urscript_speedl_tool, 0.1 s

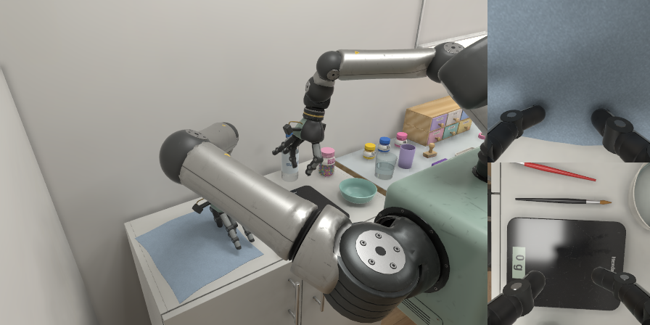R 144 539 927, -21 97 -15, -58 0 81, 40, tips 0 -30 145, 23 101 131, 0 28 147, -23 101 131. L -95 693 846, 0 100 1, -59 0 80, 39, tips 0 29 145, 23 -102 129, 0 -28 146, -23 -102 129. Camera 1510, -3 49 87, 100 5 0

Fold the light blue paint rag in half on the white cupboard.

speedl(in_tool([0.000, 0.000, 0.000, 0.00, 0.00, 0.00]), a=5) # right
rq_move(175) # right
set_thumb([0.000, 0.000, 0.000]) # right
set_index([0.000, 0.000, 0.000]) # right
set_middle([0.000, 0.000, 0.000]) # right
set_ring([0.000, 0.000, 0.000]) # right
speedl(in_tool([0.000, 0.000, 0.000, 0.00, 0.00, 0.00]), a=5) # left
rq_move(177) # left
set_thumb([0.000, -0.022, 0.006]) # left
set_index([0.000, 0.000, 0.000]) # left
set_middle([0.000, 0.000, 0.000]) # left
set_ring([0.000, 0.000, 0.000]) # left
